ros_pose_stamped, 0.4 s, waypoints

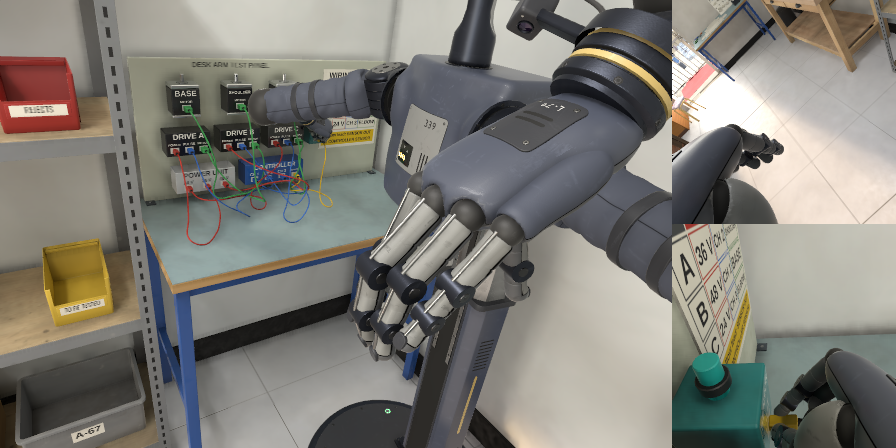R 11 -824 203, -8 -61 -79, -99 13 0, 0, tips 12 40 122, 15 59 126, 7 45 63, -10 43 56, -22 42 51. L 389 475 500, 0 -1 -100, -100 0 0, 96, tips 15 12 123, 21 -106 124, 4 -106 125, -13 -107 122, -28 -104 102. Base. Camera 553 658 666, -36 -81 -46, -93 36 9
right_pose: {position: {x: 0.0111, y: -0.8237, z: 0.2032}, orientation: {x: 0.624, y: -0.710, z: 0.214, w: 0.245}}
right_gripper: {position: 0.0000}
right_thumb: {thumb_x: 0.0117, thumb_y: 0.0403, thumb_z: 0.1222}
right_index: {index_x: 0.0155, index_y: 0.0594, index_z: 0.1264}
right_middle: {middle_x: 0.0067, middle_y: 0.0449, middle_z: 0.0629}
right_ring: {ring_x: -0.0105, ring_y: 0.0432, ring_z: 0.0562}
right_little: {little_x: -0.0220, little_y: 0.0417, little_z: 0.0510}
left_pose: {position: {x: 0.3888, y: 0.4745, z: 0.4997}, orientation: {x: 0.707, y: -0.707, z: 0.004, w: 0.001}}
left_gripper: {position: 0.0960}
left_thumb: {thumb_x: 0.0150, thumb_y: 0.0120, thumb_z: 0.1231}
left_index: {index_x: 0.0211, index_y: -0.1057, index_z: 0.1242}
left_middle: {middle_x: 0.0040, middle_y: -0.1062, middle_z: 0.1253}
left_ring: {ring_x: -0.0126, ring_y: -0.1069, ring_z: 0.1215}
left_little: {little_x: -0.0281, little_y: -0.1044, little_z: 0.1022}
base: {forward: 0.0000, left: 0.0000, turn_left: 0.000}

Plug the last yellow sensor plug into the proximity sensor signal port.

right_pose: {position: {x: 0.0120, y: -0.8210, z: 0.1992}, orientation: {x: 0.626, y: -0.708, z: 0.216, w: 0.245}}
right_thumb: {thumb_x: 0.0122, thumb_y: 0.0387, thumb_z: 0.1224}
right_index: {index_x: 0.0155, index_y: 0.0612, index_z: 0.1264}
right_middle: {middle_x: 0.0066, middle_y: 0.0448, middle_z: 0.0627}
right_ring: {ring_x: -0.0106, ring_y: 0.0434, ring_z: 0.0560}
right_little: {little_x: -0.0214, little_y: 0.0413, little_z: 0.0516}
left_pose: {position: {x: 0.3893, y: 0.4698, z: 0.5014}, orientation: {x: 0.707, y: -0.707, z: 0.002, w: 0.000}}
